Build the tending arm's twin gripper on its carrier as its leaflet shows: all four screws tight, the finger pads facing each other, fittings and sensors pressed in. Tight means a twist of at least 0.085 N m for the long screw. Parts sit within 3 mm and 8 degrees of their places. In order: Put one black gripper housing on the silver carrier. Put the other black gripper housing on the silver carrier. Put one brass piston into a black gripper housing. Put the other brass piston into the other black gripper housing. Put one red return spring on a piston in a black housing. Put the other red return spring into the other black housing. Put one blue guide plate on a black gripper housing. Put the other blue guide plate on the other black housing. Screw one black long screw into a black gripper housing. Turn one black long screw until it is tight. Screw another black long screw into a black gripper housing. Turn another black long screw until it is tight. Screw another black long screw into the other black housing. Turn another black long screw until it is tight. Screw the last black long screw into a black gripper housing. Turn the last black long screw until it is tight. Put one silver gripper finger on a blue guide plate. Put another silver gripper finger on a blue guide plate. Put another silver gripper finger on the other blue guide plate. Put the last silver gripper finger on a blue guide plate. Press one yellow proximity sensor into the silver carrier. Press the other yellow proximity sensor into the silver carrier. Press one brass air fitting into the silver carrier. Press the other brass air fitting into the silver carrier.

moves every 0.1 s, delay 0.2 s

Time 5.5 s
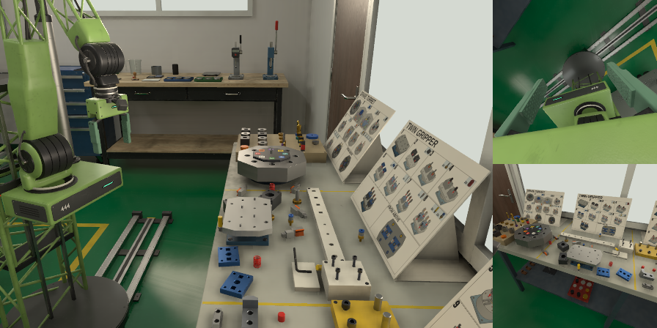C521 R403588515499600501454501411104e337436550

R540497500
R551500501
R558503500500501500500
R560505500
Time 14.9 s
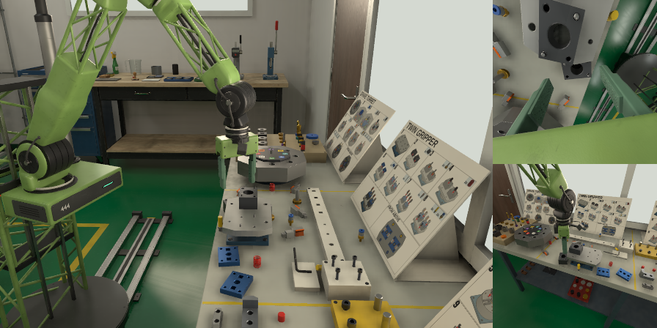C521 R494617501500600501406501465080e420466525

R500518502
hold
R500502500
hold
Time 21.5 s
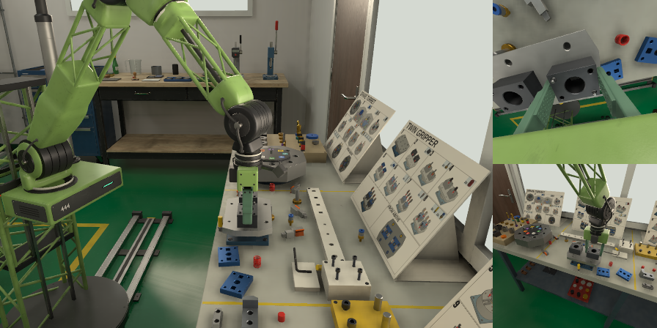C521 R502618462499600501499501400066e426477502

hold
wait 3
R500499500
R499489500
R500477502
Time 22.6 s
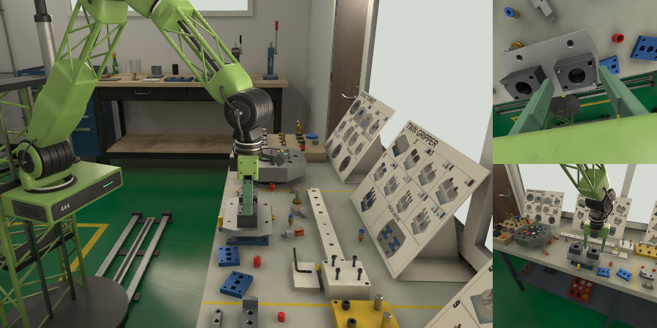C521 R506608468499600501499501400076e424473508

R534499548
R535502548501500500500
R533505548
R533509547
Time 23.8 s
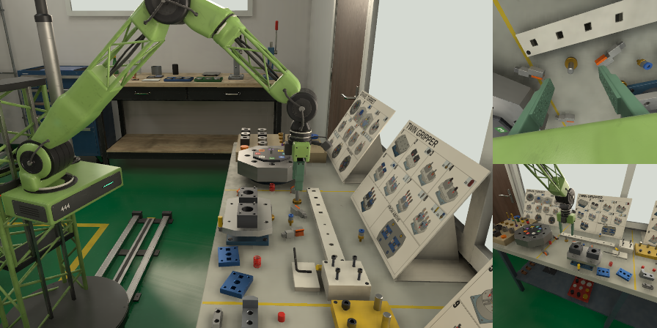C521 R542623519498600501499501400076e451489534

hold
hold
R500505500500501500460
R500509500500501499460
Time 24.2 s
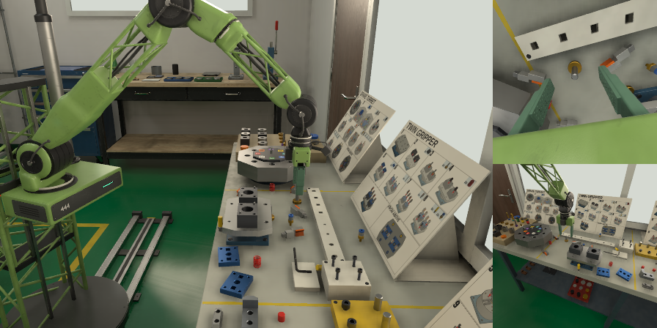C521 R542624519499600501499501400076e452489534

R500511501500500499460
R499509501500500500462
R500507500
R501505500
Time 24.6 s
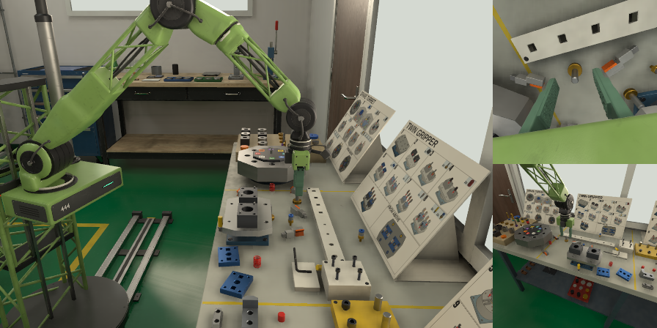C521 R542629520500600501498501400036e453491534

R500503500
hold
hold
hold
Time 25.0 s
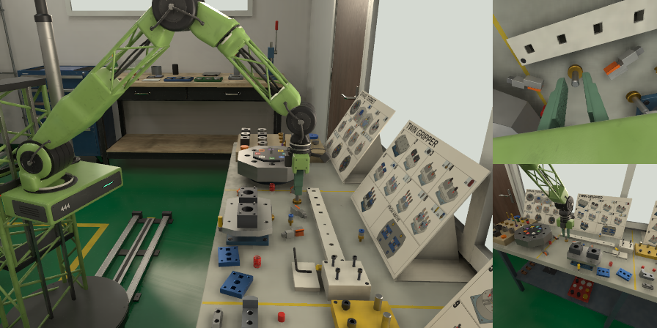C521 R542630520499600501498501400026e454492534

R500500500500500500481
hold
hold
hold
hold
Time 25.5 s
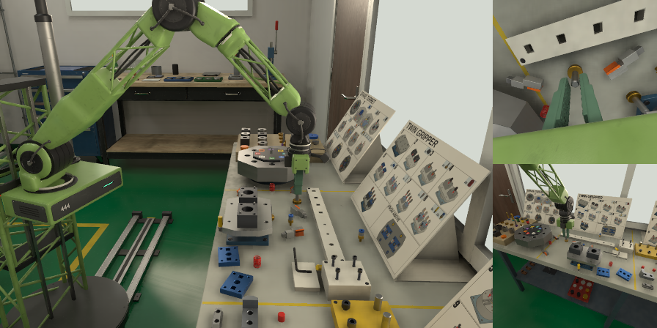C521 R542630520499600501498501400011e454492534

hold
hold
hold
R500493499
R499482499
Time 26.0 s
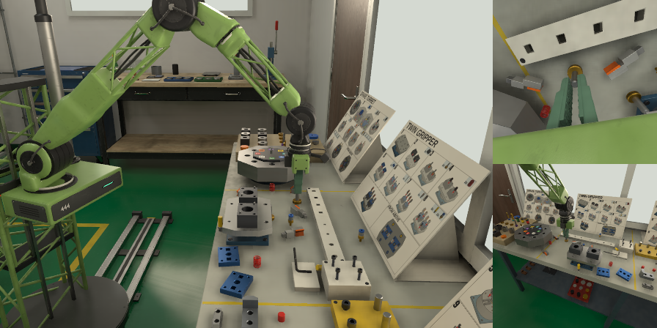C521 R542630520499600501498501400011e454492534

R495469496500501500500
R491458492500503500500
R484453486500504500500
R475453479500505500500
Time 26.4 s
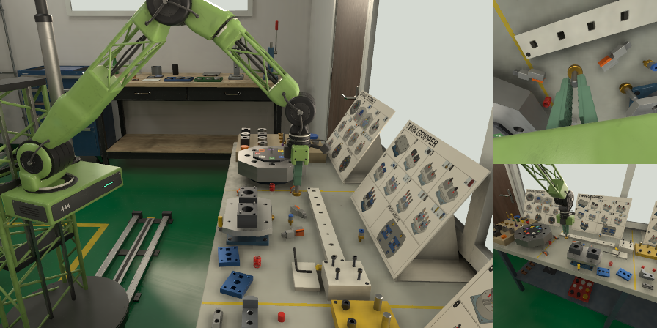C521 R540618518500600501496501400011e447485534

R468459473500506500500
R464467469500506501500
R460478466500506501500
R458486464500507501500
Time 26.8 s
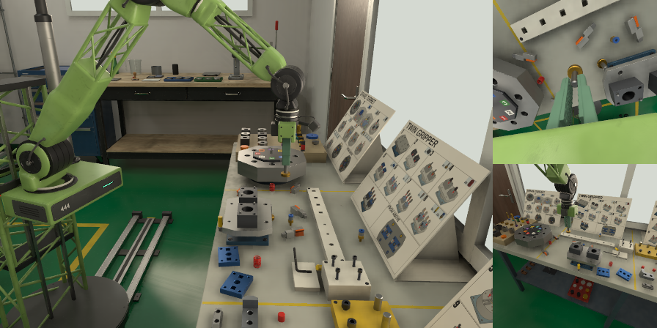C521 R527600507500600501487501401011e432473529

R458494465500507500500
R460506468500507500500
R468515475500506501500
R482519484499504501500
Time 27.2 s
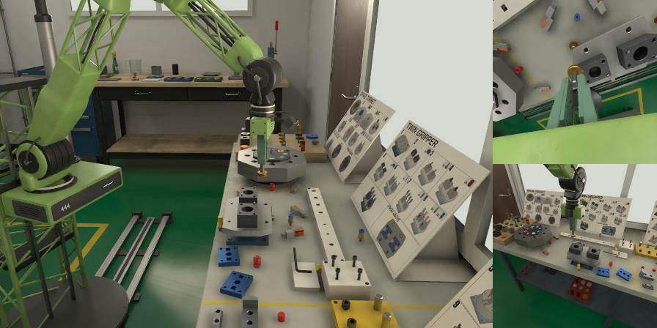C521 R508597491500600502477502403011e419465522

R492516492499503501500
hold
hold
hold
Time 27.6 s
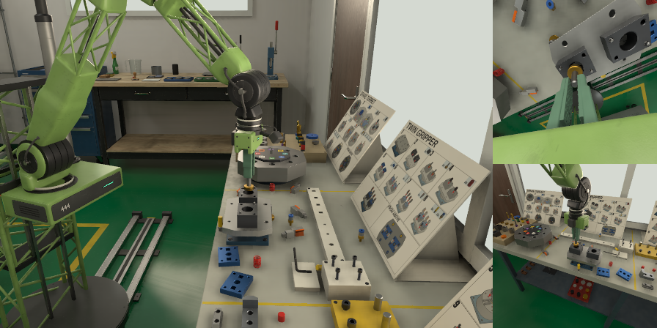C521 R503604487499600501472501404011e419466519

hold
R500501500
R500502499501500500500
R500504499502500500500
R500505499
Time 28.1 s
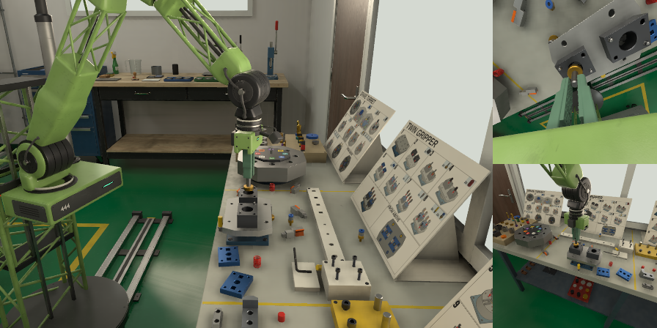C521 R503604487499600501472501404011e420467519

R500506500
R500505500
R500505500
R500506500
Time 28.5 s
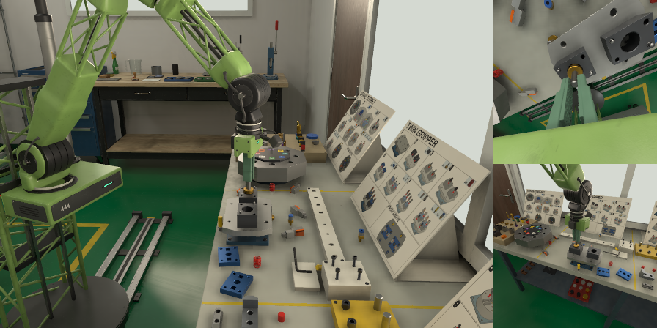C521 R503606486499600503472502404011e421468518

R500506500
R500505500
R500504500
R500505500
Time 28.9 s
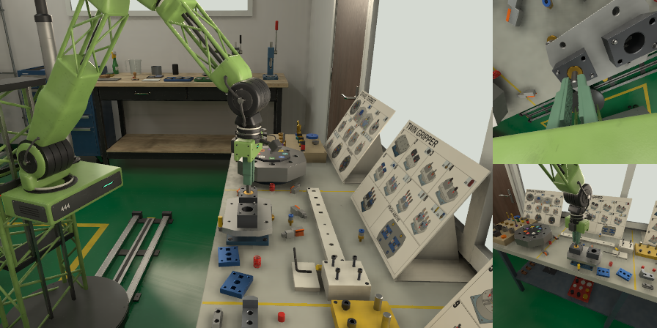C521 R503609486499600503472502404011e422469517

R500505499
R500505499
R500506500
R500506500
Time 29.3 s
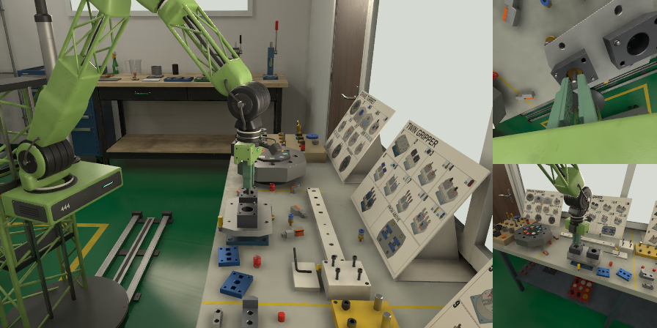C521 R503611486499600503472502404011e423470517

R500506500
R500505500
R500505500
R500504500
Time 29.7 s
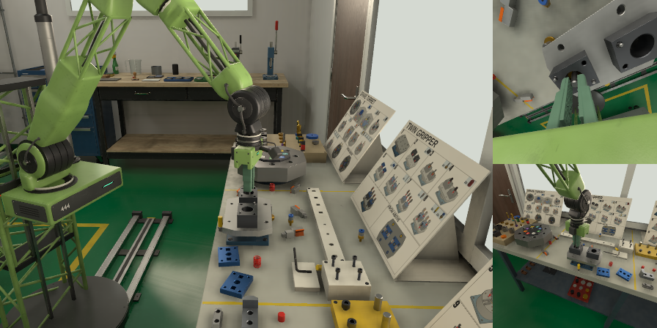C521 R503614486499600503472502404011e425471516

hold
hold
R499502500501500504500
R498502501503500511500
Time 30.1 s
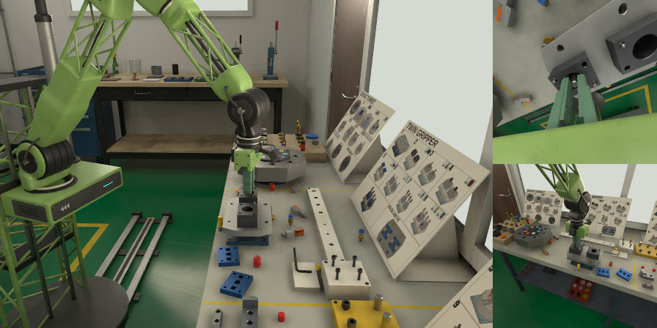C521 R503615486499600503472502404011e425471516

R498502501503500513500
R499503501
R499504501501500502500
hold
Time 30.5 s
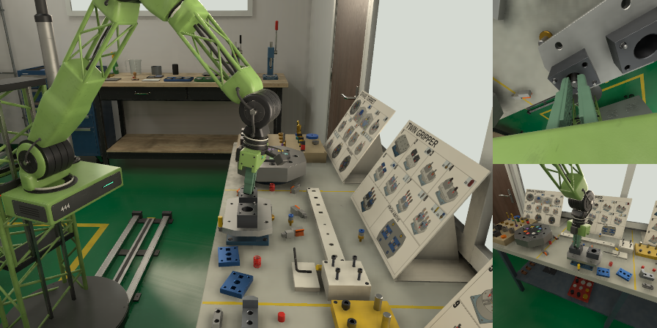C521 R502615486486599506472502404011e430475515

R500504500
hold
hold
R500500500
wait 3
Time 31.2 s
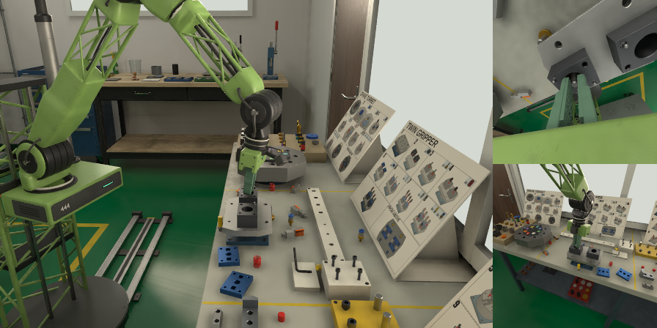C521 R502615487486599506472502404011e430475515

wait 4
R500500500500500500514
R500500500500500500507
hold
hold
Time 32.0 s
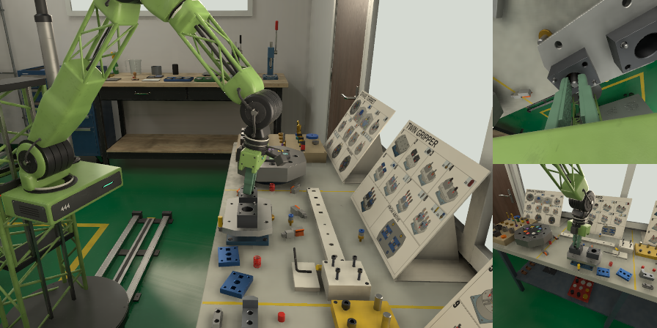C521 R502614487486599506472502404020e430475515

hold
hold
R500499499
R500492499
R501484500500498501500
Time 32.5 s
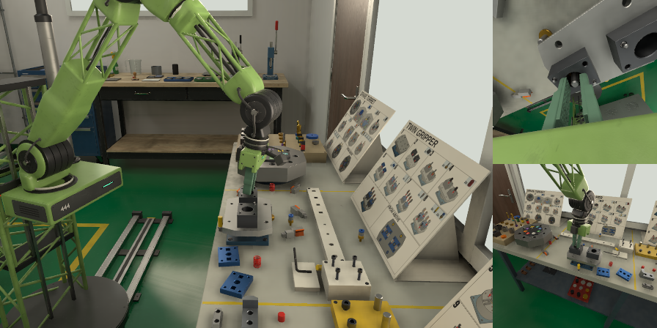C521 R502615487486599506472502404018e430475515

R505481503500491504500
R512485505499483507500
R520495508499478510500
R526504512499475512500
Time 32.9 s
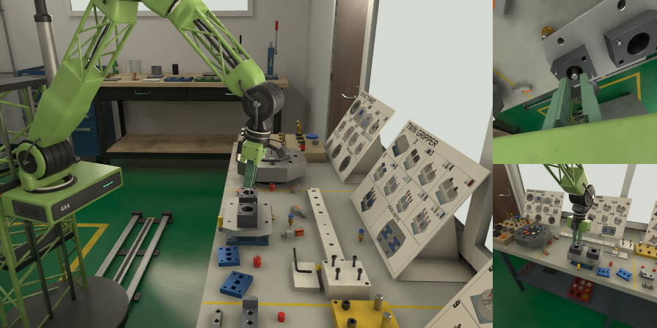C521 R505607488480598504485500401018e430474517

R530514512499475513500
R528520511498476512500
R523525508498480511500
R516526507499484509500
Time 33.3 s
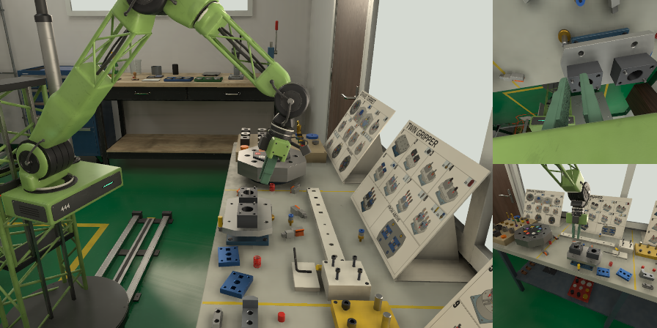C521 R517612493463592491522500403018e447487523

R509524503499489506500
R504519501499494504500
R501510500500497502500
hold
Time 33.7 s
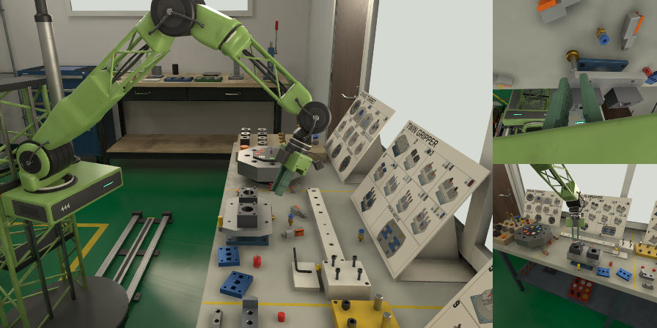C521 R521622495456588483539502408018e457497526

hold
hold
R500500500500500500508
hold
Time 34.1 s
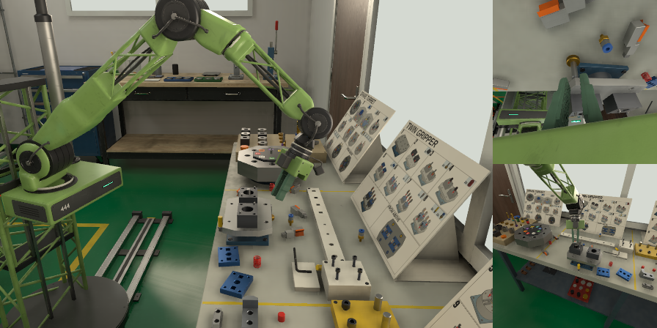C521 R521623495455588483540502408018e457498526

hold
hold
hold
hold
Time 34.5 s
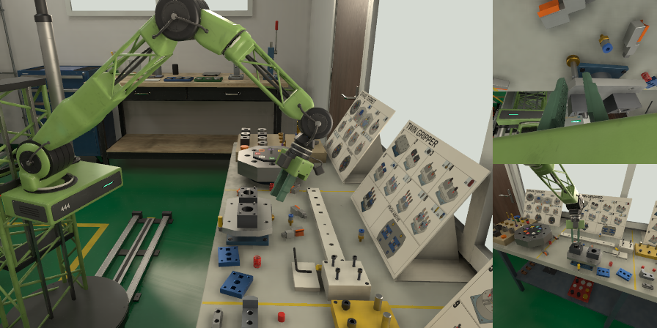C521 R521623495455588483540502408026e457498526

R500502500
R497507500499500499500
R494512499
R493514498
R494514497
R496510498
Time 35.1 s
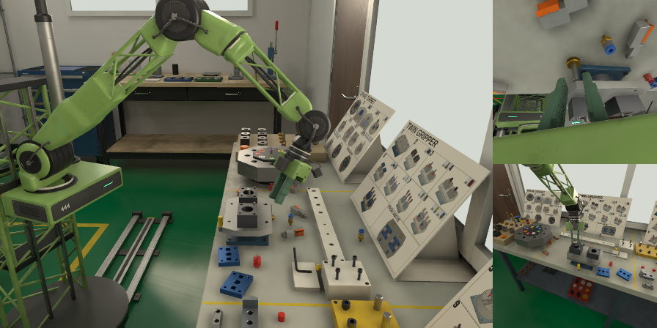C521 R519627495456588482540501408026e458498525

R497506499
R499503500
hold
hold
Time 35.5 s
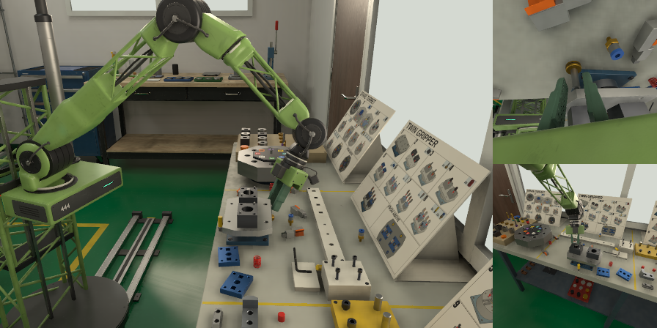C521 R518631494456588482540501408026e458499525

R500500500500500500481
hold
hold
hold
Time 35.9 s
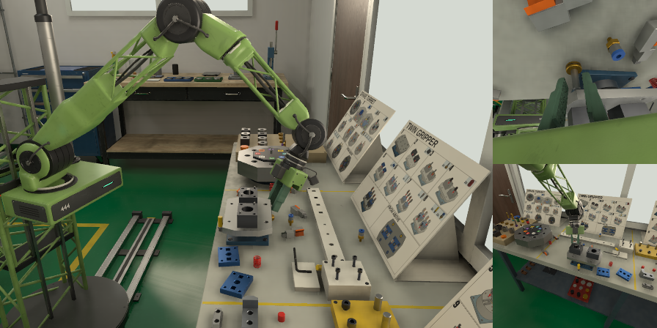C521 R518631494456588482540501408015e458499525

hold
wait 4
R501500501
R503499502
R507499503
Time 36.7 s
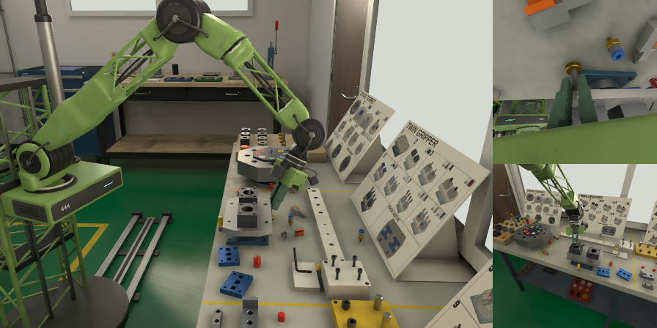C521 R518631494456588482540501408011e459499525

R510498505
R512497506
R512496505
R510491503
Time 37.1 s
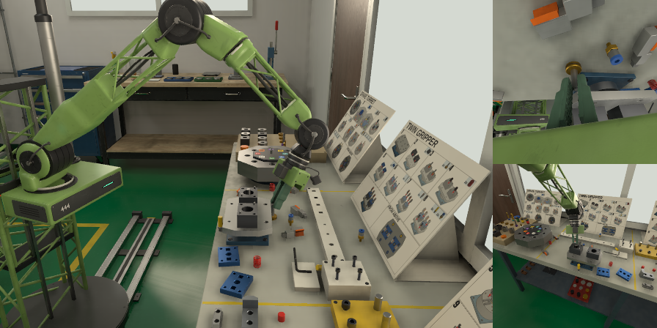C521 R521630495456588482540501408011e460501526

R503482501
R499471498
R496462495
R492455490500499500500
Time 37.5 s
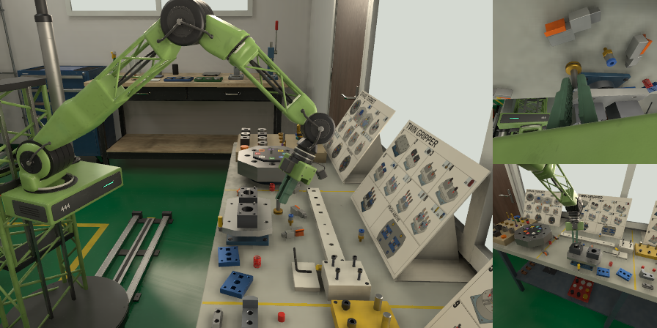C521 R524625496456588482540501408011e458498527

R487452484
R482457475500498501500
R478465466500498501500
R475478459500498501500
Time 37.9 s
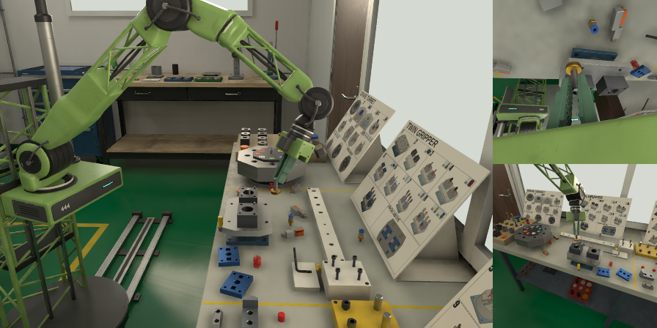C521 R520605491457588481541501409011e448488525

R472491456500497500500
R473504457500497500500
R475511462500498500500
R483516472500498500500
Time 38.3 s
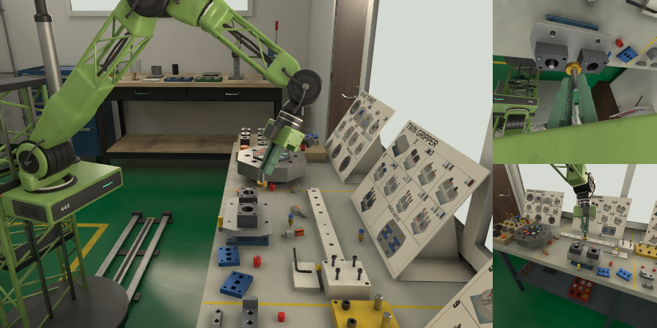C521 R506598471457588480545502411011e439482516

R490517484
R496512493499499501500
R499505497
R500500500
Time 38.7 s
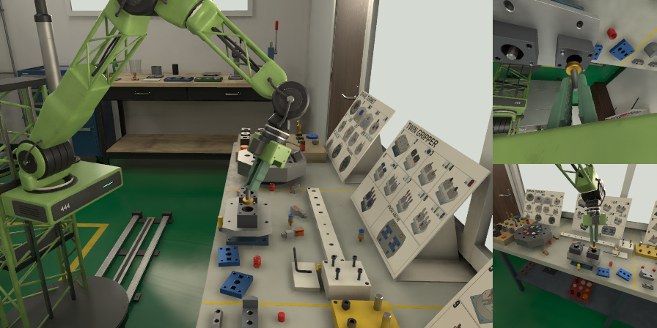C521 R501604462458588479547502412011e438483510

hold
hold
R500501500
R501502501500500499500
R501503501
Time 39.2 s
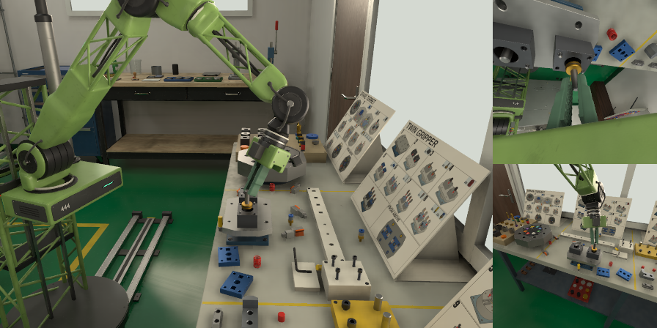C521 R501605462457588479547502412011e438483510

R500504500
R500505500
R500505500
R500505500
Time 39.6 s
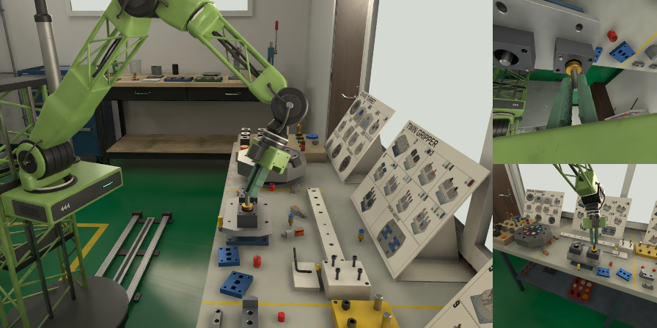C521 R501607462458588479547501412011e439484510

R500506500
R500506500
R500505500
R500505500
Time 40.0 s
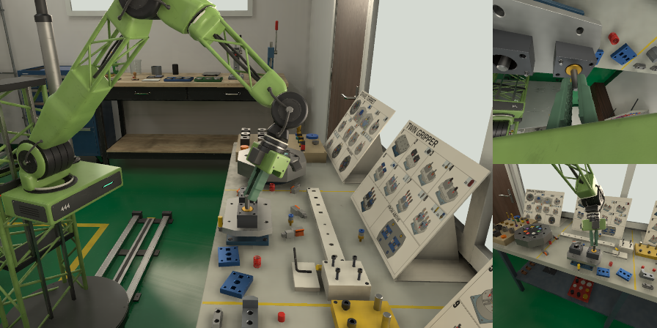C521 R501609462458588479547501412011e440485510

R500505500
R500505500
R499505500
R499505501
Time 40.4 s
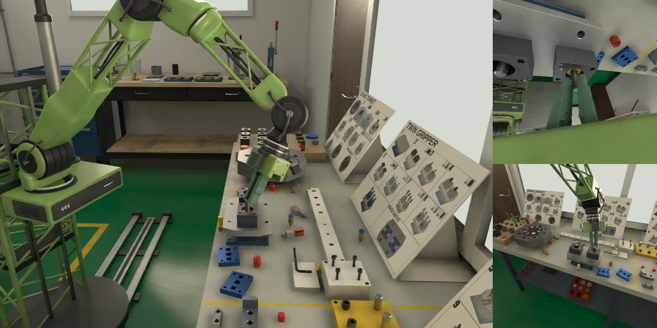C521 R501612462458588479547501412011e441486510

R500504500
hold
hold
hold
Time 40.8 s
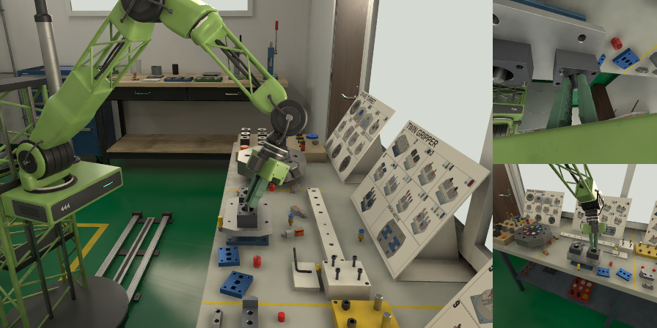C521 R501614462458588479547501412011e441487509

R500499500500500500514
R500500500500500500507
hold
hold
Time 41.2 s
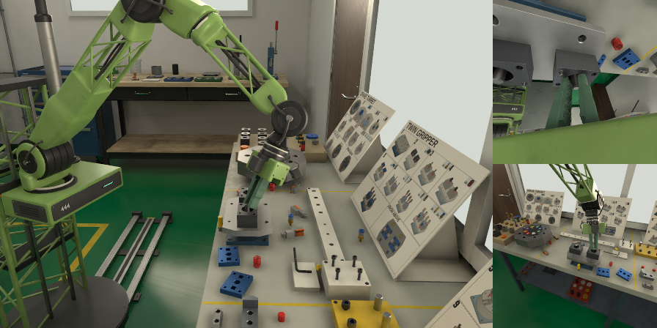C521 R501614462458588479547501412019e441486509

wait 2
R500497500
R500488500501501499500
R501482496502504496500
R504484486504509490500
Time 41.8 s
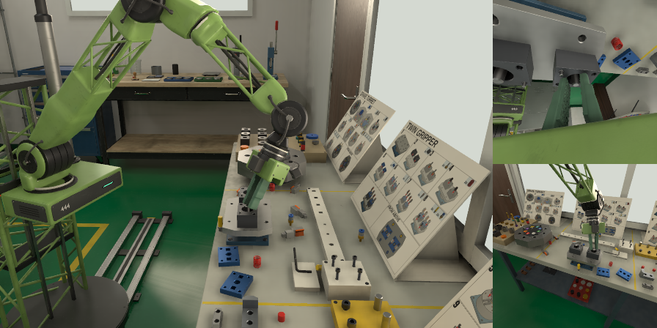C521 R501613462458588479547501412018e440485509

R507493475505514486500
R507504466505517483500
R507515462505519482500
R506525463504518484500
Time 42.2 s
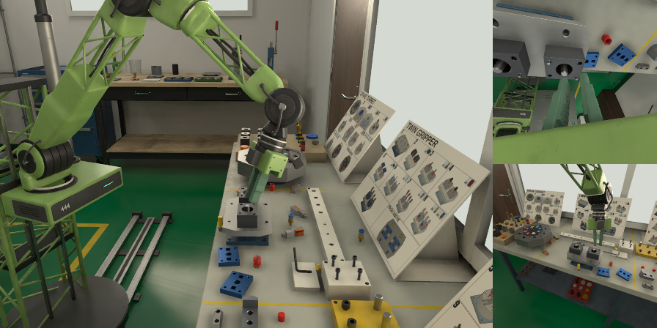C521 R503607454470595490533500405018e433483501

R507532469503516486500
R506536479502514488500
R504534486501510491500
R503529492500506494500
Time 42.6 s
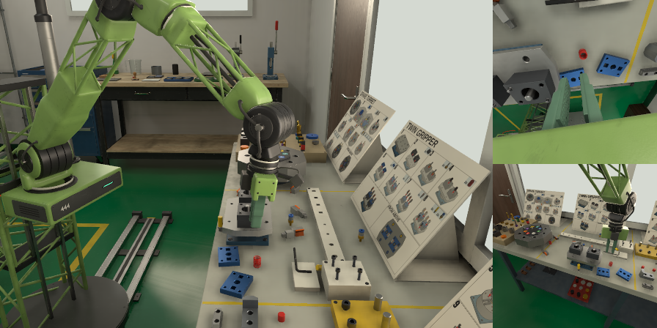C521 R507618440491600500507501400018e432488488

R503522497500504496500
R501511499
hold
hold
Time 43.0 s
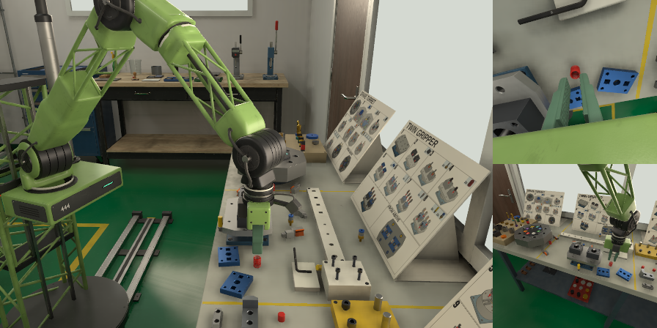C521 R508630436499600501498501400018e434491485

R500500500500500500514
hold
hold
hold
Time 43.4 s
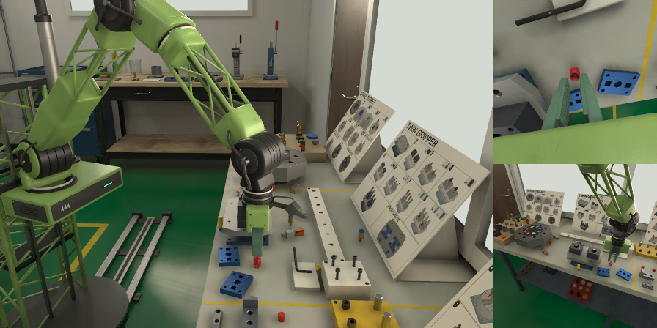C521 R508630436499600501498501400024e433491485

hold
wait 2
R500504500
R500510500
R500512500
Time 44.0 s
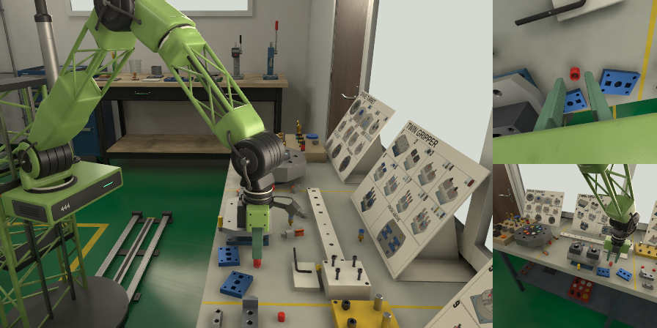C521 R508630436500600501498501400032e434491484

R500510501
R500507501
hold
hold
